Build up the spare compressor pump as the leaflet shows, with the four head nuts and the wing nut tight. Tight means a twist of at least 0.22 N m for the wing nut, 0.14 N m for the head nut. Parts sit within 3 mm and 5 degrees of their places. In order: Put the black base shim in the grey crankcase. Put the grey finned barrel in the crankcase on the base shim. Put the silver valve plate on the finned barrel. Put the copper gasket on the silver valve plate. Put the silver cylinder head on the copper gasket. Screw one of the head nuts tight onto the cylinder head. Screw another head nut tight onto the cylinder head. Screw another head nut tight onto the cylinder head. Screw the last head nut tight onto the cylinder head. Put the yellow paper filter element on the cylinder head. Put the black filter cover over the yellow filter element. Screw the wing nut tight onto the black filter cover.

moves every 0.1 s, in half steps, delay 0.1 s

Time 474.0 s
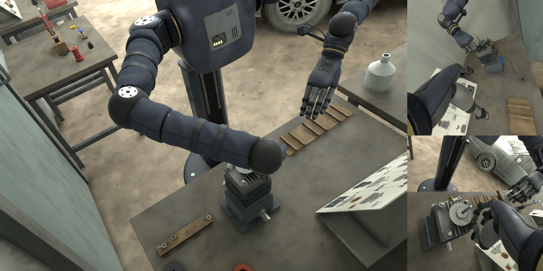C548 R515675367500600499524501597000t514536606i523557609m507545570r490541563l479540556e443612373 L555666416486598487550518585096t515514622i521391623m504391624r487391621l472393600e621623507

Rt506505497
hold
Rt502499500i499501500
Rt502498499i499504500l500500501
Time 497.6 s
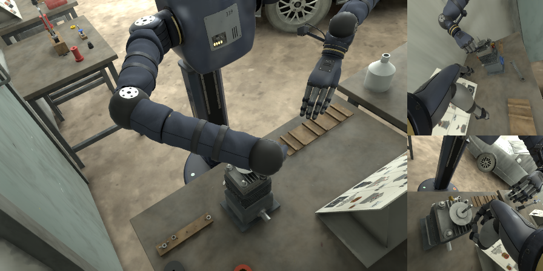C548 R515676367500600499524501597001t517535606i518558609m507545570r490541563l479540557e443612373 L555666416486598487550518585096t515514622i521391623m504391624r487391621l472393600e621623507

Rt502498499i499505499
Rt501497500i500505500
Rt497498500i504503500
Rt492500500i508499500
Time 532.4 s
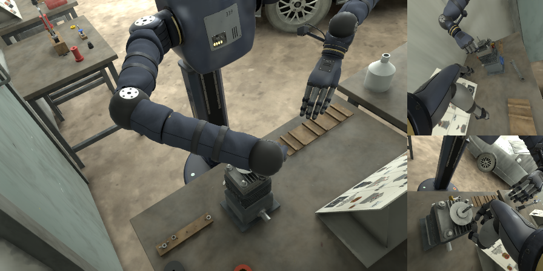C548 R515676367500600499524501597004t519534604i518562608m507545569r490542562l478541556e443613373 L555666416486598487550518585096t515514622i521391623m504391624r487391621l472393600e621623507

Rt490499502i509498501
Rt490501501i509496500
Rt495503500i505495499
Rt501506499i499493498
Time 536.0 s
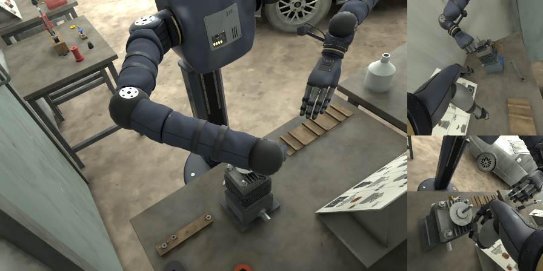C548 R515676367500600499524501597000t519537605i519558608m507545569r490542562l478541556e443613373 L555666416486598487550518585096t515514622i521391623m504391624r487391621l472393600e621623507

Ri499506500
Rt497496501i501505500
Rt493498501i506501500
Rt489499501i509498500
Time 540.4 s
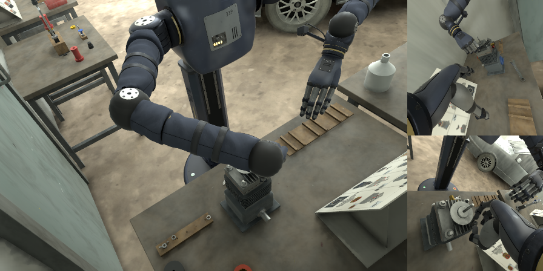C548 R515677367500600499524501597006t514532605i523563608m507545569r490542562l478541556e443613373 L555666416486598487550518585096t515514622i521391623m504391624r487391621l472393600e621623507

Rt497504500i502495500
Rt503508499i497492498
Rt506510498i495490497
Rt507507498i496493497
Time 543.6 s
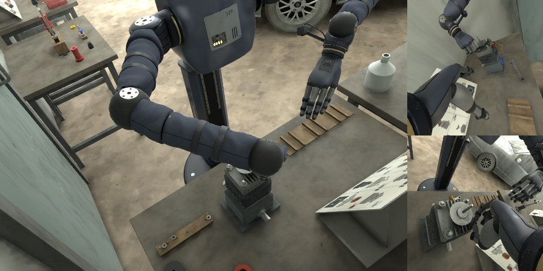C548 R515677367500600499524501597001t515535606i520558608m507545569r490542562l478541556e443613373 L555666416486598487550518585096t515514622i521391623m504391624r487391621l472393600e621623507

Rt505499500i499503500
Rt505497499i499506500
Rt502497500
Rt496498500i503503500
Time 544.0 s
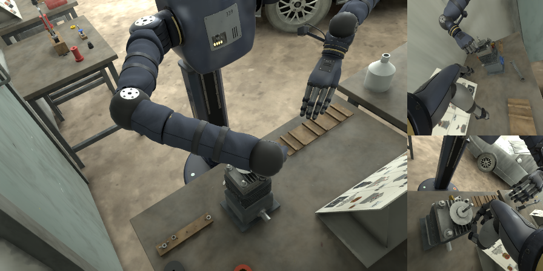C548 R515677367500600499524501597005t519533606i518562608m507545569r490542562l478541556e443613373 L555666416486598487550518585096t515514622i521391623m504391624r487391621l472393600e621623507

Rt491500500i508499500
Rt489502500i509497500
R500500500t492503500i506496500
Rt498505500i501494499
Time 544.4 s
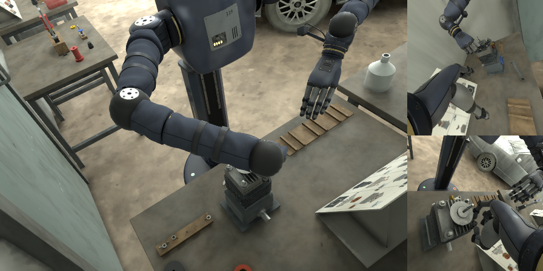C548 R515677367500600499524501597005t509533606i527561608m507545569r490542562l478541556e443613373 L555666416486598487550518585096t515514622i521391623m504391624r487391621l472393600e621623507

Rt504508498i496491497
Rt507510497i495490496
Rt507506498i496493497
hold
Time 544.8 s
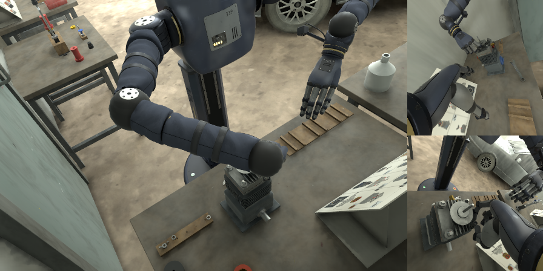C548 R515677367500600499524501597000t509537607i526556608m507545569r490542562l478541556e443613373 L555666416486598487550518585096t515514622i521391623m504391624r487391621l472393600e621623507

Rt507506497
Rt506506496i496493495
Rt507507496
Rt506507496i496493495
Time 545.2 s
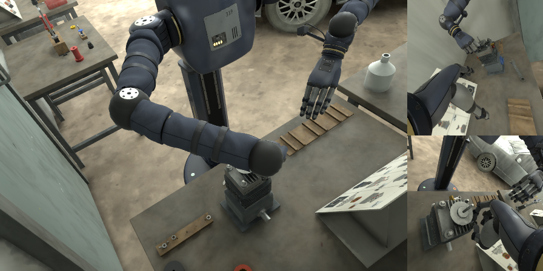C548 R515677367500600499524501597000t512536606i524557609m507545569r490542562l478541556e443613373 L555666416486598487550518585096t515514622i521391623m504391624r487391621l472393600e621623507

Rt507507496
Ri497493496
hold
Rt503499500i498502500
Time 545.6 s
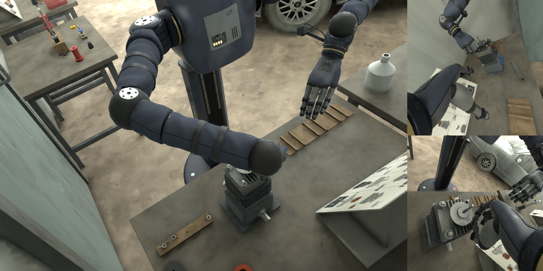C548 R515677367500600499524501597001t514535606i520558608m507545569r490542562l478541556e443613373 L555666416486598487550518585096t515514622i521391623m504391624r487391621l472393600e621623507

Rt503498499i500505500
Rt502497499i500506500
Rt498498500i503504500
Rt494500500i506500500
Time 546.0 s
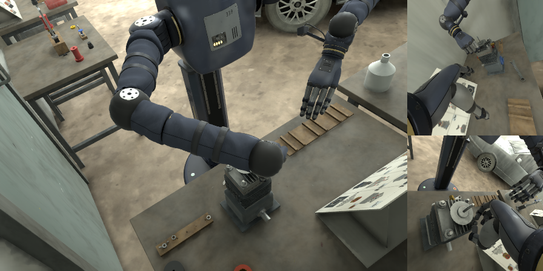C548 R515677367500600499524501597006t517532605i519563608m507545569r490542562l478541556e443613373 L555666416486598487550518585096t515514622i521391623m504391624r487391621l472393600e621623507

Rt491501501i508497500
Rt492502500i507496500
Rt497503500i503495499
Rt503507499i498493498
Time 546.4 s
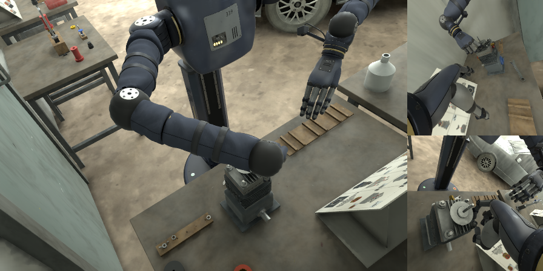C548 R515677367500600499524501597003t507534606i529560608m507545569r490542562l478541556e443613373 L555666416486598487550518585096t515514622i521391623m504391624r487391621l472393600e621623507

Rt506509498i494491497
Rt507507498i495492497
Ri496493497
hold
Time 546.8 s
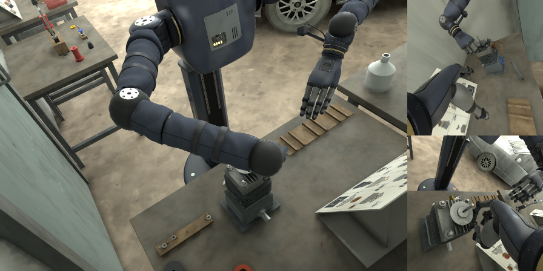C548 R515677367500600499524501597000t511537607i526556608m507545569r490542562l478541556e443613373 L555666416486598487550518585096t515514622i521391623m504391624r487391621l472393600e621623507

hold
Rt505507497
Ri496493496
Rt506506496
Ri496493495
hold
Rt503508496
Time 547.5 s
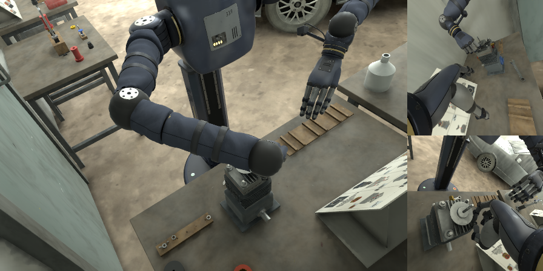C548 R515677367500600499524501597000t513536606i524557609m507545569r490542562l478541556e443613373 L555666416486598487550518585096t515514622i521391623m504391624r487391621l472393600e621623507

Rt501504498i500497497
Rt499500499i502502499
Rt497498500i503505500
Rt499497500i501505501
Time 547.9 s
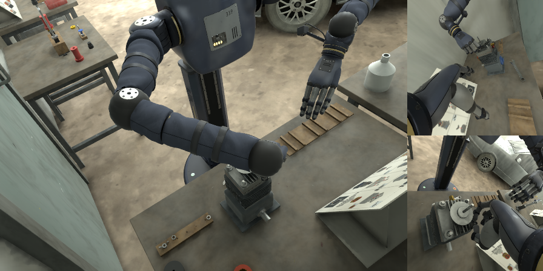C548 R515677367500600499524501597001t512536605i524558607m507545569r490542562l478541556e443613373 L555666416486598487550518585096t515514622i521391623m504391624r487391621l472393600e621623507

Rt502497500i497504500
Rt506498500i495502500
Rt506498500i494501500
Rt499500500i501500500
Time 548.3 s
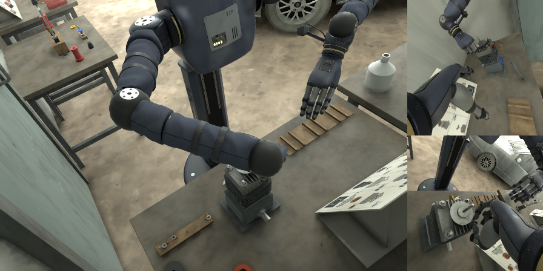C548 R515677367500600499524501597006t515532606i521563608m507545569r490542562l478541556e443613373 L555666416486598487550518585096t515514622i521391623m504391624r487391621l472393600e621623507

Rt499499501i499501500m500499503r500500502l500499502
Rt501498501i498501500m500499505
hold
R500500500504492499500r500500502l500500501
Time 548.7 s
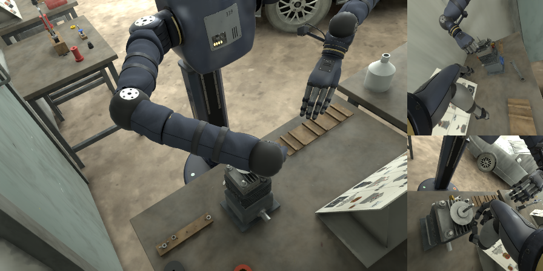C548 R515677367500600499524501597008t516531606i519564608m507544573r490542564l478540557e443613373 L555666416486598487550518585096t515514622i521391623m504391624r487391621l472393600e621623507

R501500502509482499500i499500500
R501502502510476498500r500499501
R503502501512474499500r500499501l500499501
R503500501507482500500l501499502
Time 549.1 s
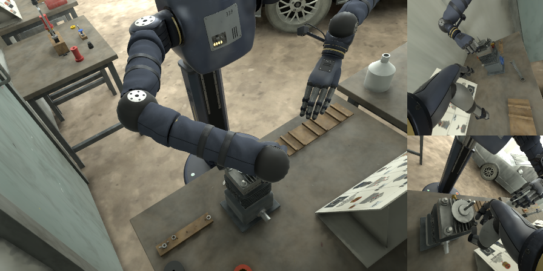C548 R515677368501600506510494599009t517530606i518564608m507544574r490541565l478540558e446615373 L555666416486598487550518585096t515514622i521391623m504391624r487391621l472393600e621623507

R501500502503492501500l501499501
hold
hold
hold
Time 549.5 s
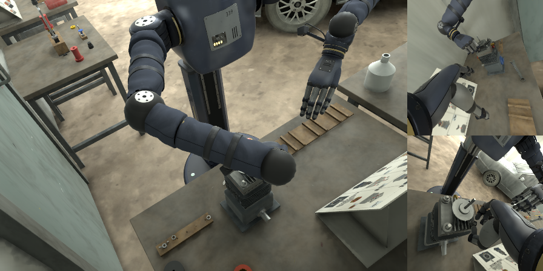C548 R515677368501600508504492600009t517530606i518564608m507544574r490541566l479539559e450616373 L555666416486598487550518585096t515514622i521391623m504391624r487391621l472393600e621623507

Rt500502500i500498500
R497500499t500502499i500498499
Rt501508496i502492496m500500498r500500498l500500498
Rt500502499i500498499m499500500r500499500l499500500
Rt501506498i501494498m500500498r500500498l500500499
R501500502t501509496i501493497m500500497r500500497l501500497
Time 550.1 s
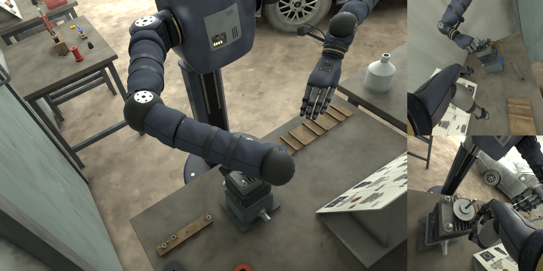C548 R515677368501600508504492600003t518534605i519559606m506544573r490540565l479539558e450616373 L555666416486598487550518585096t515514622i521391623m504391624r487391621l472393600e621623507

Rl501501497
Ri501493497m500500497r500500497
Rt501509496i502492496m500500497r500500497l500500498
R501504502t502516492i503485492m500500497l500500498
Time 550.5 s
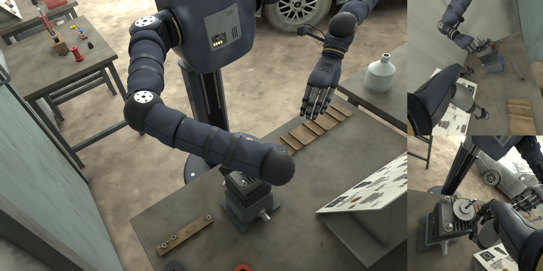C548 R515677368500600508504492600002t518534605i518559606m507544569r490540561l479540556e450616373 L555666416486598487550518585096t515514622i521391623m504391624r487391621l472393600e621623507

R501506502t503522487i504481488m500500497r500500497l500500498
R499508503i504481487m500500497l500501498
Rt503523485i504480486m500500497r499501498l500501498
hold
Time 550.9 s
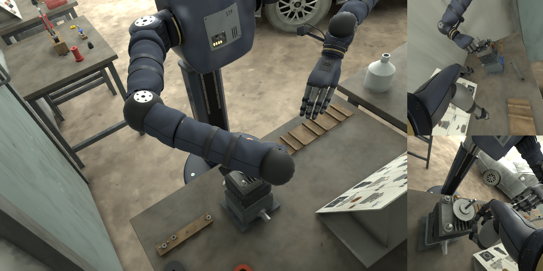C548 R515677368501600508504492600002t518534606i518558607m507544565r491540558l479540553e450616373 L555666416486598487550518585096t515514622i521391623m504391624r487391621l472393600e621623507

Rm500501498r500501499l500501499
hold
Rr500501499l500501499
R499510503500502500500
R499510503500510500500e490498500
R499510503501518502500r500501499
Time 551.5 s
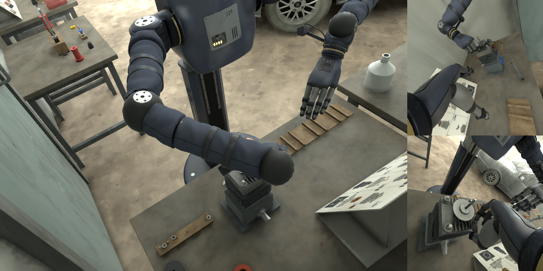C548 R515677368501600508506492600002t518535606i519559607m507545563r490542556l478542551e449616373 L555666416486598487550518585096t515514622i521391623m504391624r487391621l472393600e621623507

R499510503501522502500
R499510503500522500500
R499510503500522500500
R499510503503524501500
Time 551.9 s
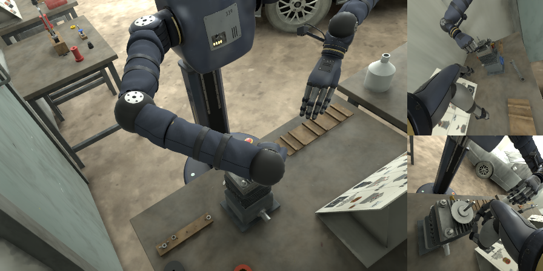C548 R515677368502600507522493597002t517535606i519559607m507545563r490543556l478542551e445616373 L555666416486598487550518585096t515514622i521391623m504391624r487391621l472393600e621623507

R499510503503524501500
R501510502500522500500e477498502
R501510502500514500500
hold
